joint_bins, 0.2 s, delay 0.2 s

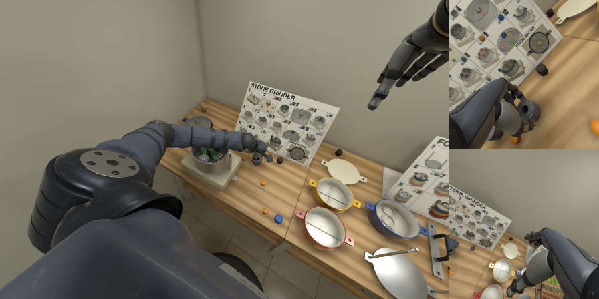R joints 105 15 -72 91 -111 101 -110, 550 2 517, 0 0 -100, 100 0 0, 96, tips 15 -12 123, 21 106 124, 4 106 125, -13 107 122, -28 104 102. L joints 44 43 -71 86 29 -47 52, 583 231 34, -1 0 -100, -100 9 1, 24, tips 15 -19 124, 15 -73 125, 6 -43 65, -9 -41 57, -21 -40 52. Torso joints 806. Base. Head 40 52. Camera 108 49 711, 48 40 -78, 64 -77 0

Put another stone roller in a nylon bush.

128 128 128 128 128 128 128 255 128 128 128 128 128 128 128 128 128 128 128 128 128 128 128 133 134 131 141 135 117 126 26 128 128 128 128 128 128 128 128 128 128 128 128 127 127 127 128 128 128 128 128 128
